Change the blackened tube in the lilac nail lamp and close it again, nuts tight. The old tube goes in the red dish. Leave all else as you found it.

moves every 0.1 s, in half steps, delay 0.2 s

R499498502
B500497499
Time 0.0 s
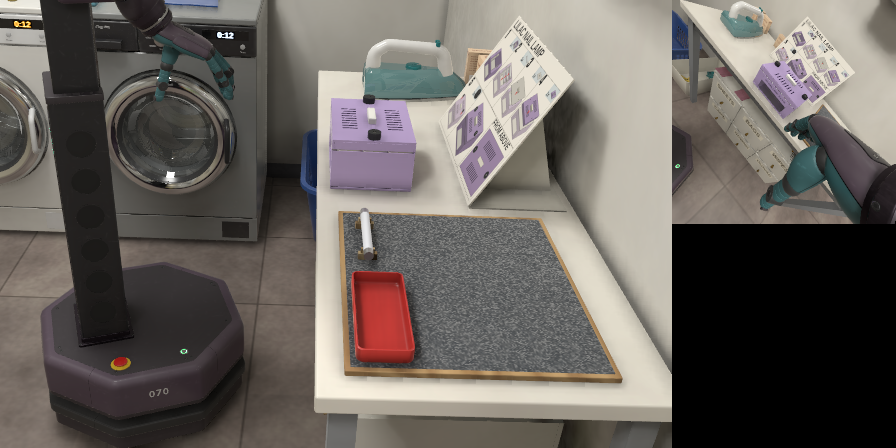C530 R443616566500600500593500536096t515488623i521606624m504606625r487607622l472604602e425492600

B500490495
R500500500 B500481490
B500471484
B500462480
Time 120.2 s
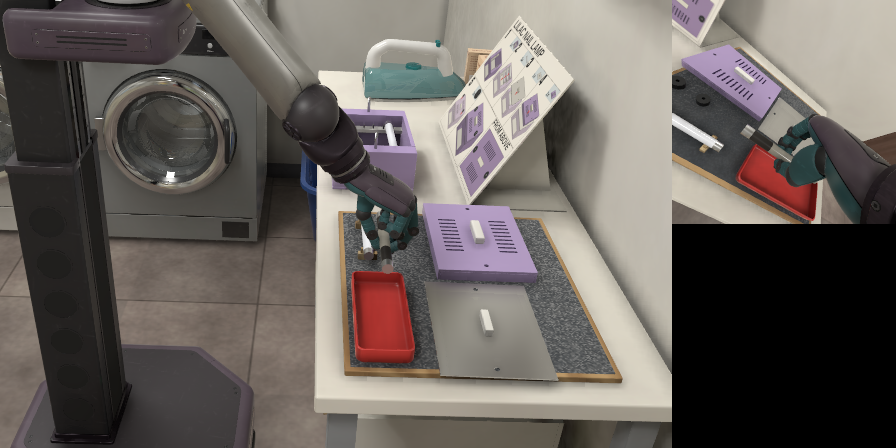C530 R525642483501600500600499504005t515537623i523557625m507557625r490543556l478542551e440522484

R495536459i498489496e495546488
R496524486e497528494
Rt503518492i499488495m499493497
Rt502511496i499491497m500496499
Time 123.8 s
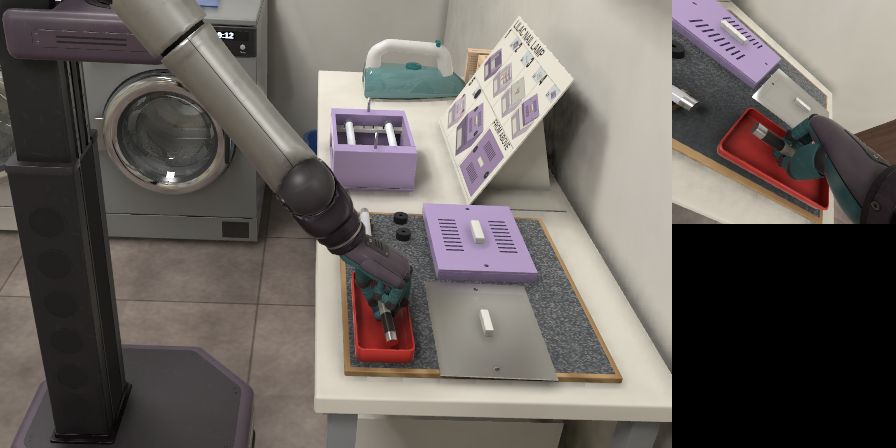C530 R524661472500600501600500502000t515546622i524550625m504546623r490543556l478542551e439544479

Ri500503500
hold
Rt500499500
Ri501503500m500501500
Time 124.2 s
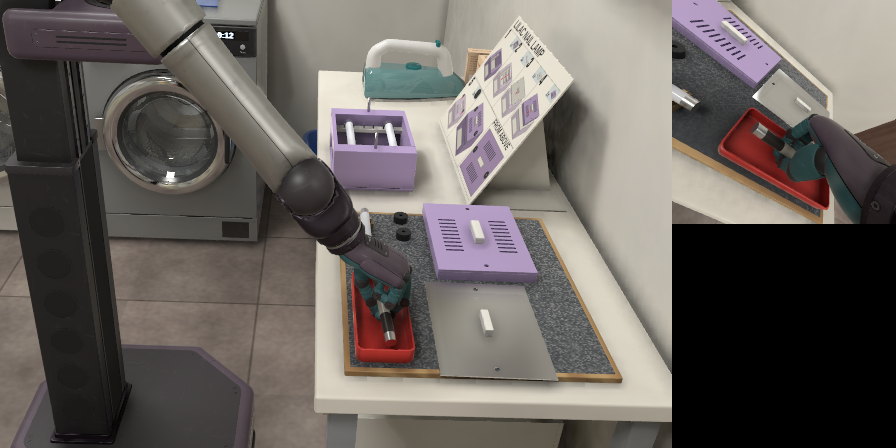C530 R524661473500600501600500502000t515544622i524552625m503549623r490543556l478542551e439544479

hold
Rt500501500
Rt500501500i501503501
Rt500500499
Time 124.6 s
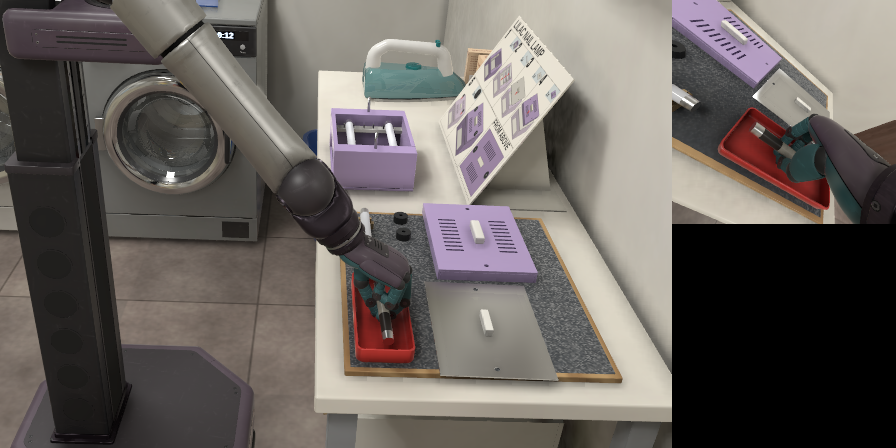C530 R524661473500600501600500502000t515544622i524553624m503550623r490543556l478542551e439544479

Rt500499500
Ri501503502
hold
hold
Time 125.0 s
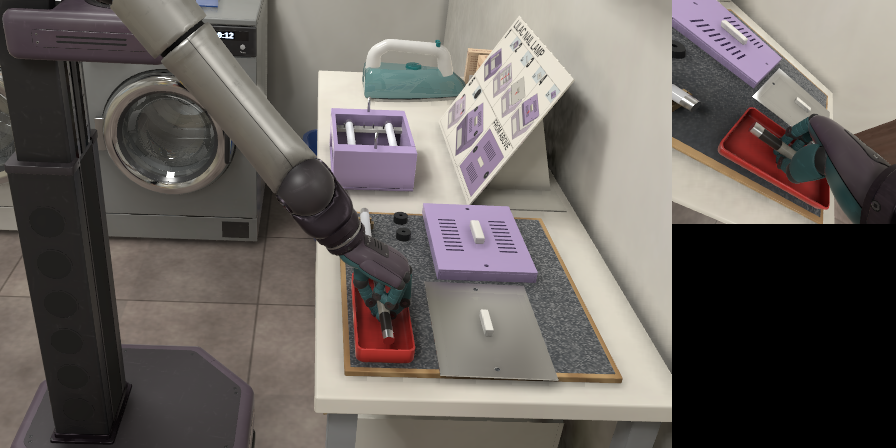C530 R524661473500600501600500502000t515544622i525554624m503550623r490543556l478542551e439544479

Rt500496501i501509502m500505501r500499502l500499502
Rt500493502i500511502m501507502r500499504l500499503
Rt500493502i500512502m501508502r500497505l501498506
Rt500495501i500511501m502505501r500499506
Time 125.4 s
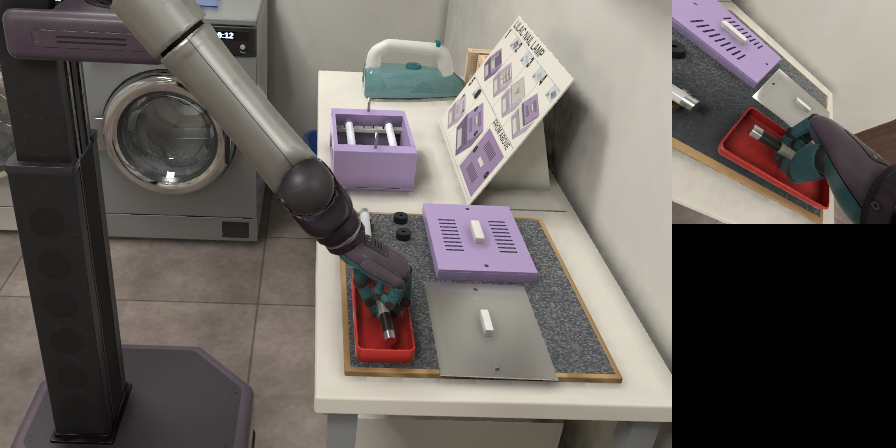C530 R524661473500600501600500502000t515541623i524555625m503553623r490542557l478541552e439544479

Rt500496501i500508501m502503501l500500503
Rt500496501i500506501r500501503l500500502
Rt500495501r500500502l500500502
Ri500503501r500500502
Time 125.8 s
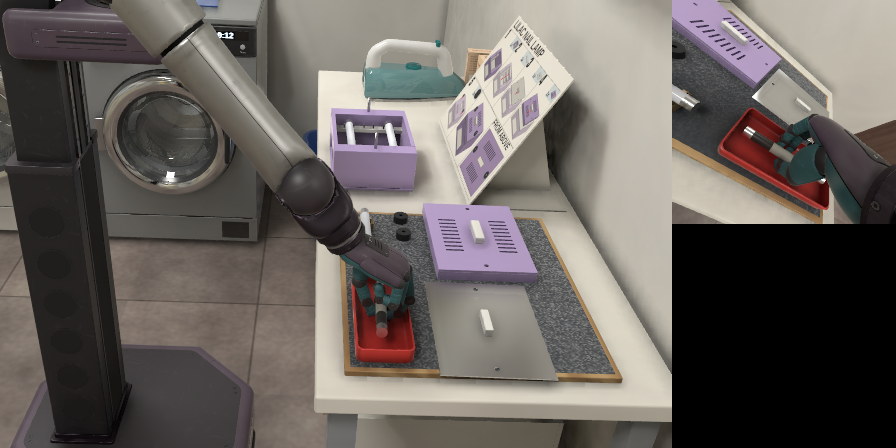C530 R524661473500600501600500502010t515537624i524563625m505559625r490541563l478540557e438544479

Rt500495501i500501501
Rl500499501
Ri501500500
Ri501500500
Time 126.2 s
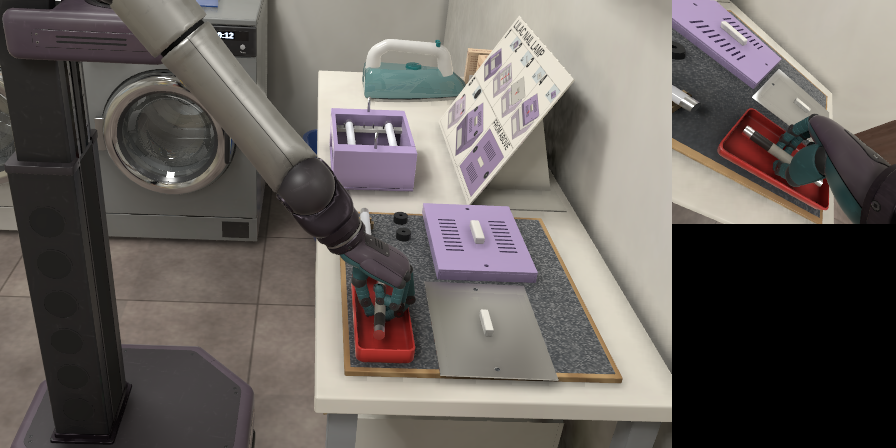C530 R525661473501600501600499502013t515534624i523563626m506560625r490541566l478540559e439544479

Ri501499500
Rt499495500i500501500m500503500
Ri500501500
hold
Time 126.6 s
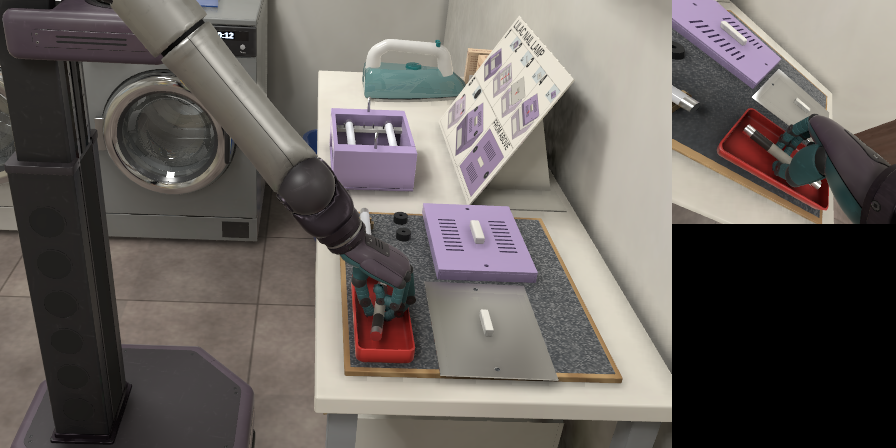C530 R525661473500600501600500502013t516533625i524563626m506560625r490541566l478539560e439544479

hold
Ri500500499m501501500
hold
hold
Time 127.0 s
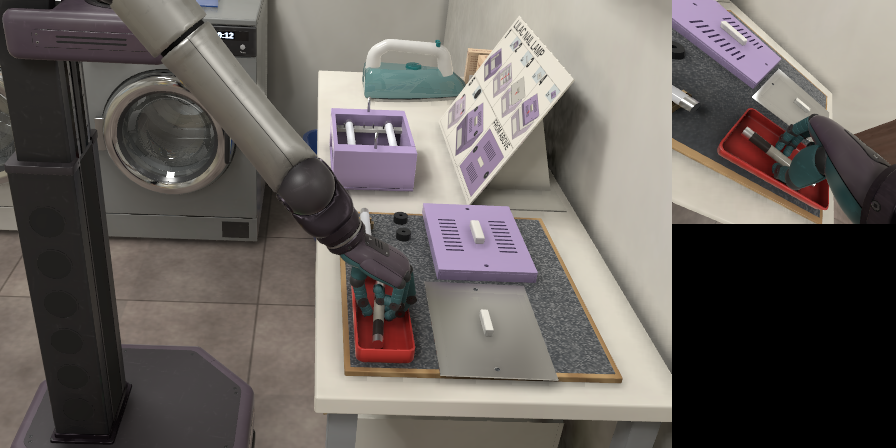C530 R524661473501600501600499502017t515530624i524563626m506561625r490541566l478539560e439544479

Rt500503499i499498500m500499500
Rt501513496i499494499m499494498r500500498l501501498
Rt501514496l501500498
Rt501507498i500498499m500499499r500500499
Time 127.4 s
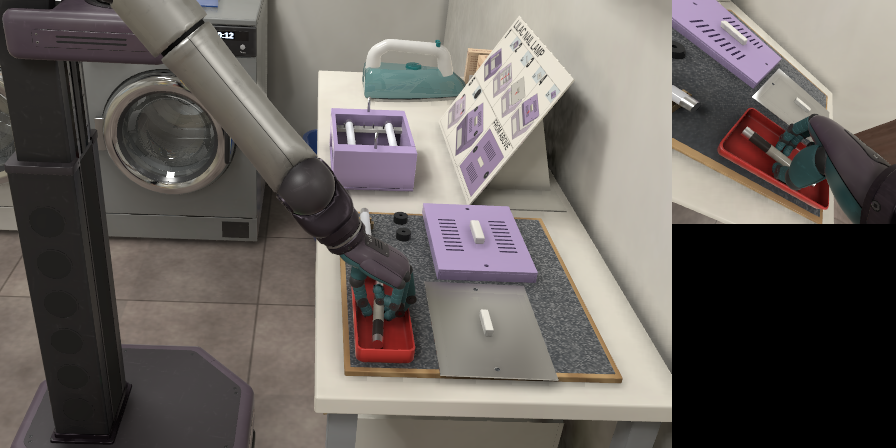C530 R524661473500600501600500502016t515531624i523562625m507561625r490541566l478539560e439544479

Rt500498500i500503500m500504500r500500501l500500501
Rt500494501i500505501m500506501r500500502
Rt500493502
Rt500494502i500504501m500505501
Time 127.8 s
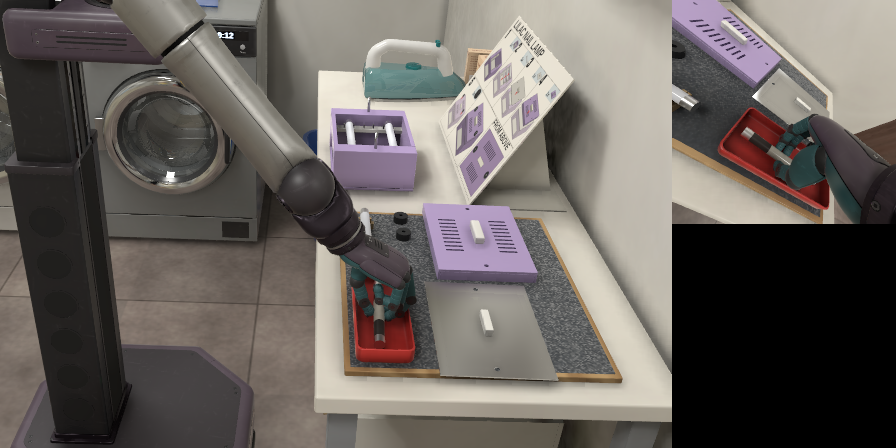C530 R524661473500600501600500502014t515533623i523562625m506562624r490540565l479539559e439544479

R499498502t500494501i501504501m500505501
R499488502
R499470502t500495501m500505501
R499444502i500499500
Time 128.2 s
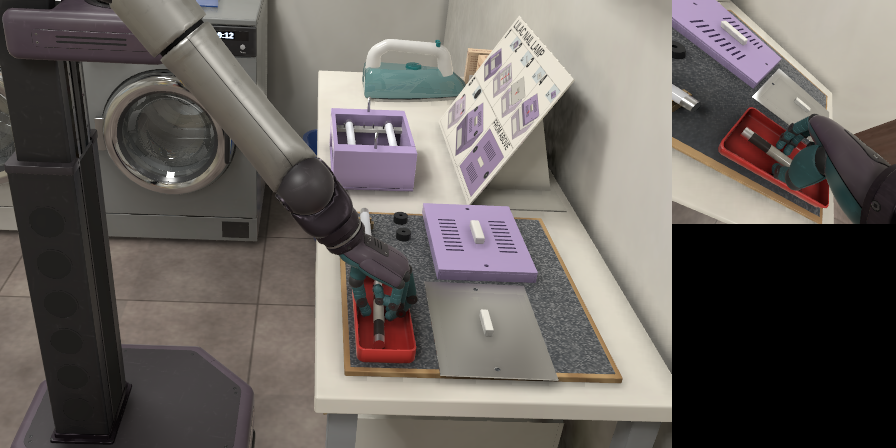C530 R524661473500600501600500502022t515529624i524567626m506564625r490541566l479539559e439544479

R497424510t500499500
R496412532t500502500m500498500
R495422565
R493448607t500502500
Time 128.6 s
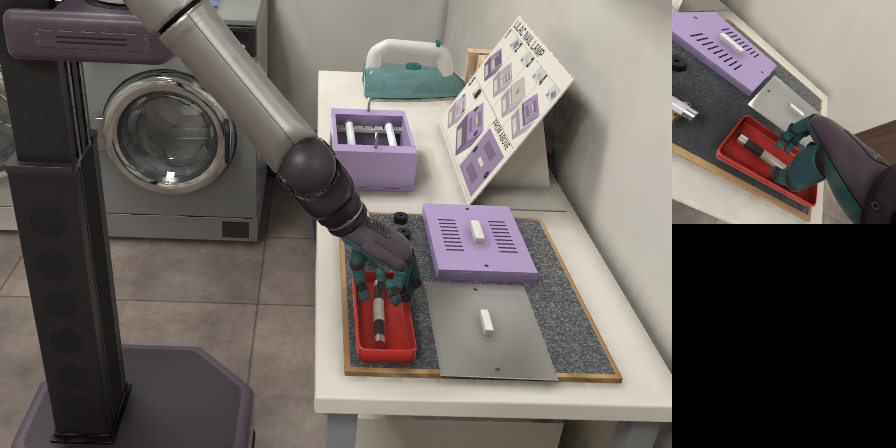C530 R524652473500600500600500502027t515525625i524566626m506569626r490541566l479539559e438537480

R489476639
R488492659
R487498665
R487498665
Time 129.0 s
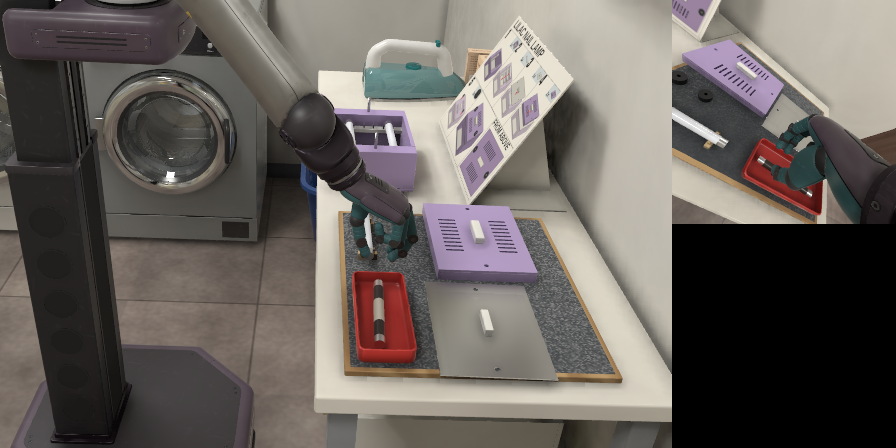C530 R524644490500600500600500502024t515527625i524566626m506566626r490541566l479539559e441524484

R486502654
R487510631
R489518596e559508529
R491526559e539522512
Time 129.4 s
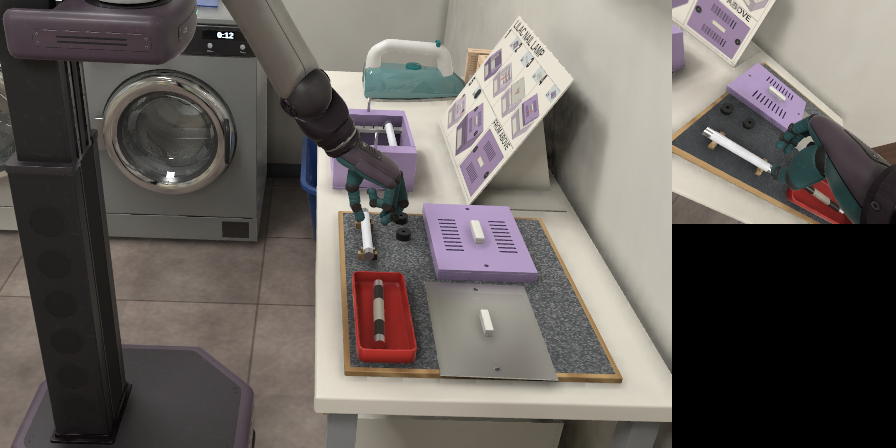C530 R522644516500600500600500502024t515527625i524566626m506566626r490541566l479539559e453517491

R494526528e521526500
R497518510e512520499
Re504510497
hold
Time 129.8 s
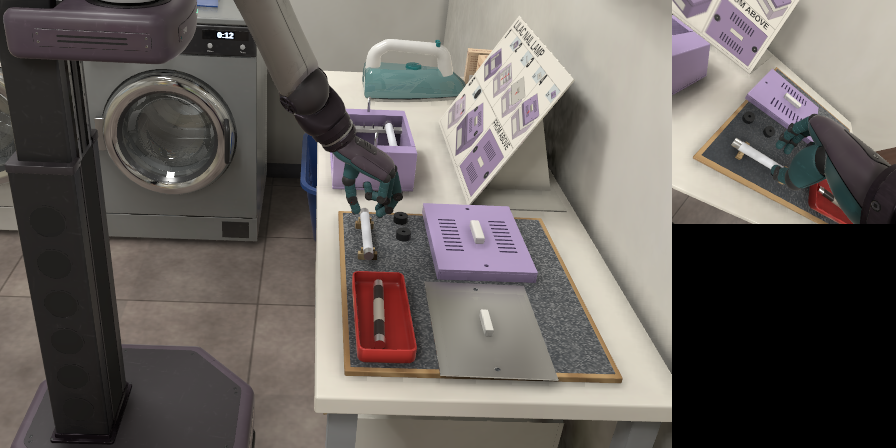C530 R521648526500600500600500502024t515527625i524566626m506566626r490541566l479539559e461519494

hold
hold
R500510500t500498500i500502500m500502500
R500524500
R500538500
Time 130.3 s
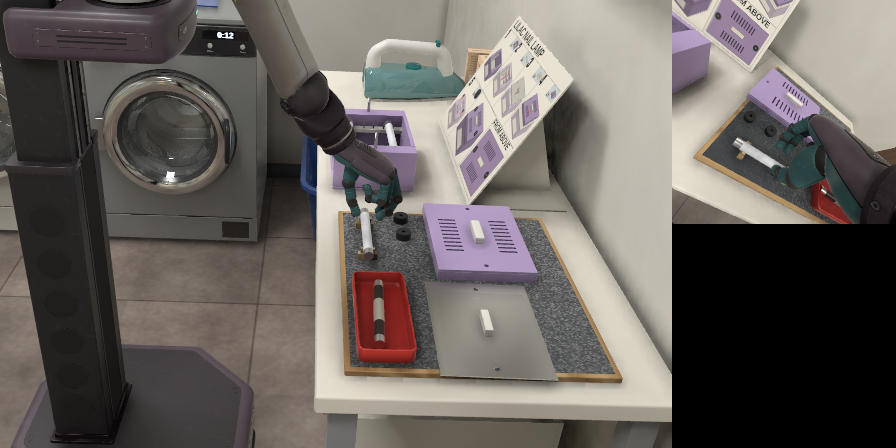C530 R521649526500600501600500502024t515527625i524566626m506566626r490541566l479539559e461521493

R499546502
R499544502
R497534501e503538490
R497520501e501524494
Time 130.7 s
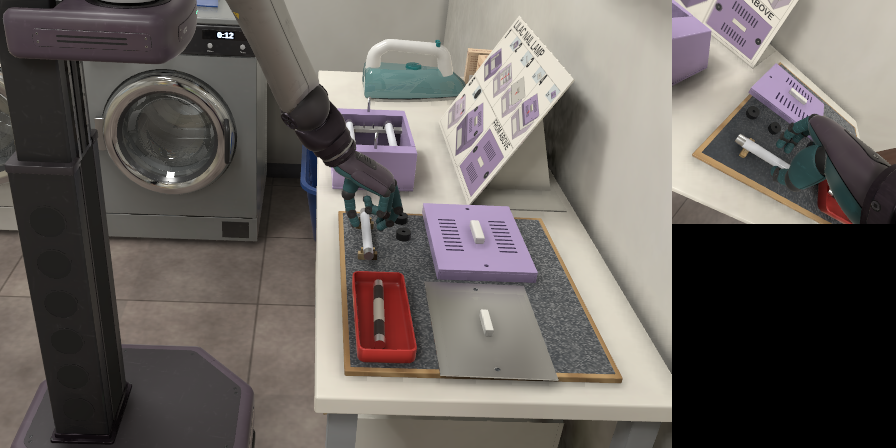C530 R522655526500600501600500502028t515525625i524568626m506568626r490541566l479539559e463526492

Re501512498
hold
hold
hold
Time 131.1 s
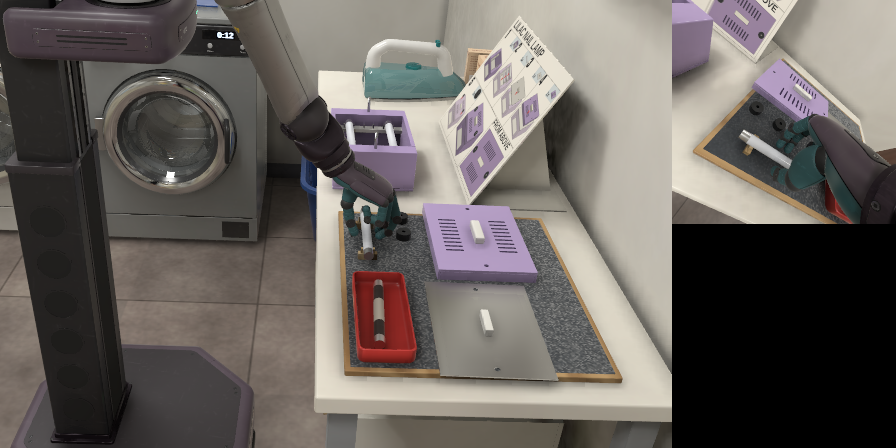C530 R522659526500600501600500502028t515525625i524568626m506568626r490541566l479539559e463531491

Rt500507500i500493500m500494500
hold
Rt500507500i500493500m500494500
Rt500506499i500493499m500494499
Rt500506499i500493499m500494499
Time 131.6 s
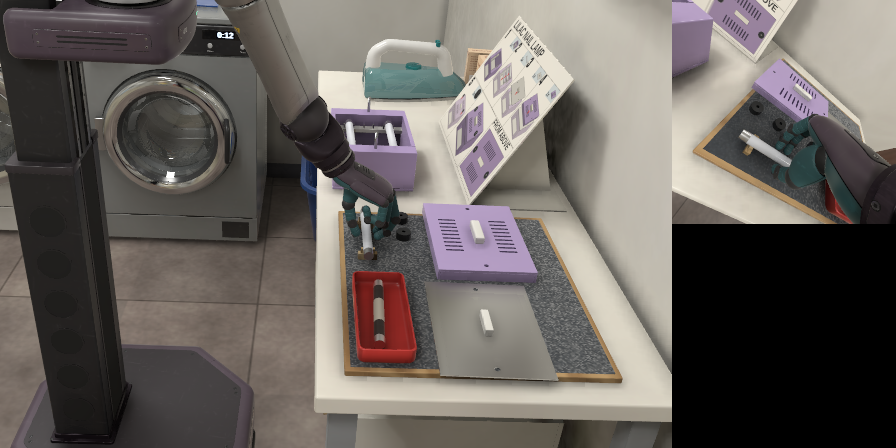C530 R522659526500600501600500502019t515530625i524563626m506564626r490541566l479539559e463531491

Rt500501499i499498499m500497499
Rt501513496i498494498m500496498r500500499l500500499
Rt503524491i497489496m500492496r500500497l500500497
Rt504532486i497485494m499488494
